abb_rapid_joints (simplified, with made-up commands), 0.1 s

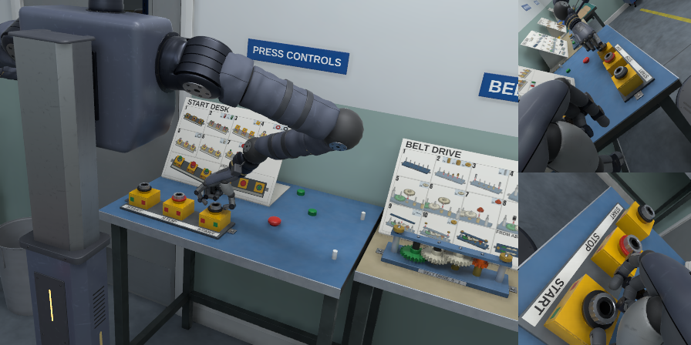R joints 51 60 -95 116 81 -35 -47, 321 -152 59, 0 0 -100, -5 100 0, 30, tips 16 16 107, 16 78 107, 7 44 74, -10 40 66, -21 39 60. L joints 32 72 -48 86 129 -81 -102, 398 359 171, -5 -25 -97, 16 95 -26, 19, tips 15 -23 125, 15 -70 125, 6 -43 74, -10 -41 66, -22 -39 59. Torso joints 790. Camera -843 -676 700, 88 30 -38, 36 -93 8
T_ROB_R: MoveAbsJ [50.7,59.9,-95.1,115.8,81.3,-35.1,-47.0], v10, fine, tool0;
T_ROB_R: g_MoveTo 30.3;
T_ROB_R: Set_thumb [16.2,15.9,106.9];
T_ROB_R: Set_index [16.2,78.3,107.0];
T_ROB_R: Set_middle [6.6,44.0,73.6];
T_ROB_R: Set_ring [-9.8,40.2,66.0];
T_ROB_R: Set_little [-20.9,38.8,59.5];
T_ROB_L: MoveAbsJ [31.8,72.2,-48.0,85.8,128.5,-80.9,-102.4], v10, fine, tool0;
T_ROB_L: g_MoveTo 19.1;
T_ROB_L: Set_thumb [14.8,-22.8,124.9];
T_ROB_L: Set_index [15.3,-70.4,125.4];
T_ROB_L: Set_middle [6.3,-43.3,74.2];
T_ROB_L: Set_ring [-9.7,-40.7,65.7];
T_ROB_L: Set_little [-21.6,-39.0,59.3];
Set_torso [790.0];

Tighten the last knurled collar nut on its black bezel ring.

T_ROB_R: MoveAbsJ [53.3,56.3,-95.2,111.7,92.5,-44.1,-66.2], v200, fine, tool0;
T_ROB_R: g_MoveTo 30.6;
T_ROB_R: Set_thumb [16.2,15.5,106.5];
T_ROB_R: Set_middle [6.6,43.9,73.4];
T_ROB_R: Set_ring [-9.9,40.2,65.8];
T_ROB_R: Set_little [-20.7,38.7,59.5];
T_ROB_L: MoveAbsJ [31.8,72.2,-48.0,85.7,128.5,-81.0,-102.5], v10, fine, tool0;
T_ROB_L: g_MoveTo 19.2;
T_ROB_L: Set_thumb [14.9,-22.9,125.0];
T_ROB_L: Set_index [15.2,-69.8,125.4];
T_ROB_L: Set_middle [6.2,-43.4,74.4];
T_ROB_L: Set_ring [-9.7,-40.5,65.1];
T_ROB_L: Set_little [-21.3,-39.2,58.6];
